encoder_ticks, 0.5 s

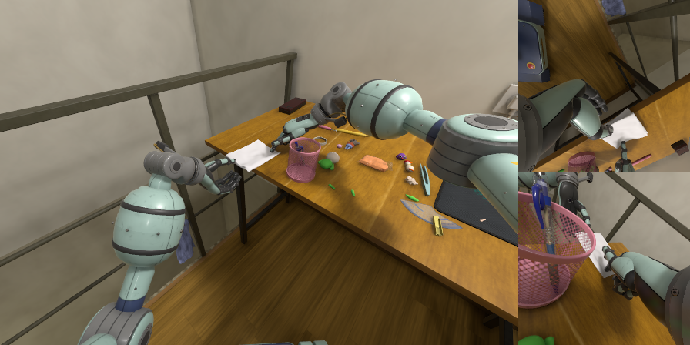R joints 91 24 -97 44 -46 64 113, 700 -133 746, 2 10 -99, 23 97 10, 0, tips 55 104 74, 21 107 124, 5 40 64, -10 38 59. L joints 29 3 -12 109 30 -92 163, 616 56 749, 72 -68 -10, 8 -6 100, 28, tips 15 -26 124, 21 -68 125, 4 -68 125, -13 -68 122. Torso joints 163. Camera 131 -4 1120, 78 -3 -63, -4 -100 0
3087,2316,941,2552,1529,2777,3335,0,55,104,74,21,107,124,5,40,64,-10,38,59,2383,2081,1908,3293,2394,1003,3907,28,15,-26,124,21,-68,125,4,-68,125,-13,-68,122,163

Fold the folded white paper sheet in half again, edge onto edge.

3086,2315,941,2550,1528,2777,3335,1,56,104,74,21,106,125,5,40,64,-10,37,59,2332,2090,1961,3262,2451,1147,3818,14,15,-32,124,21,-63,125,4,-61,125,-13,-62,122,162
